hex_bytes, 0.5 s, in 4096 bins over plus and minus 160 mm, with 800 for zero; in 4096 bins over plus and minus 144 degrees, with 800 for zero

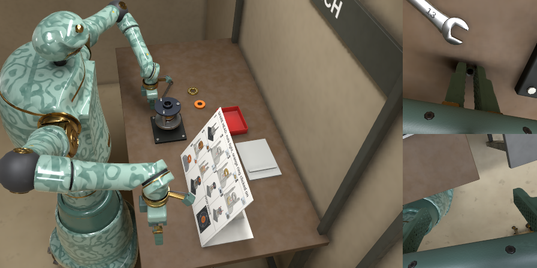R -75 971 544, 1 100 0, 11 0 -99, 110. L -172 1275 1321, 0 100 0, 21 0 -98, 12. Base. Camera 1290, 3 74 67, 100 -5 0

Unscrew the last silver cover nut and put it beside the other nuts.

800800800800800800000804802804800800800C09800800800
